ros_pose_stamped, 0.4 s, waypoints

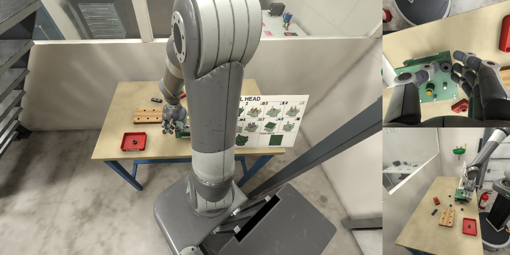R 423 -101 123, 0 0 -100, 77 64 0, 29, tips 0 -27 175, 30 23 177, 0 26 178, -30 23 177. Base. Head -36 55. Camera -2 115 796, 46 -34 -82, -59 -81 0
pose: {position: {x: 0.4228, y: -0.1010, z: 0.1229}, orientation: {x: 0.423, y: 0.906, z: -0.002, w: 0.000}}
gripper: {position: 0.0295}
thumb: {thumb_x: 0.0000, thumb_y: -0.0271, thumb_z: 0.1750}
index: {index_x: 0.0303, index_y: 0.0230, index_z: 0.1768}
middle: {middle_x: 0.0000, middle_y: 0.0257, middle_z: 0.1781}
ring: {ring_x: -0.0303, ring_y: 0.0235, ring_z: 0.1771}
base: {forward: 0.0000, left: 0.0000, turn_left: 0.000}
head: {pan: -0.629, tilt: 0.960}

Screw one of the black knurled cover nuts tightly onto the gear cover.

pose: {position: {x: 0.4229, y: -0.1011, z: 0.1227}, orientation: {x: 0.033, y: 0.999, z: -0.001, w: -0.003}}
gripper: {position: 0.0300}
thumb: {thumb_x: 0.0000, thumb_y: -0.0272, thumb_z: 0.1750}
index: {index_x: 0.0303, index_y: 0.0237, index_z: 0.1768}
middle: {middle_x: 0.0000, middle_y: 0.0261, middle_z: 0.1774}
ring: {ring_x: -0.0303, ring_y: 0.0245, ring_z: 0.1771}
base: {forward: 0.0005, left: 0.0000, turn_left: 0.000}
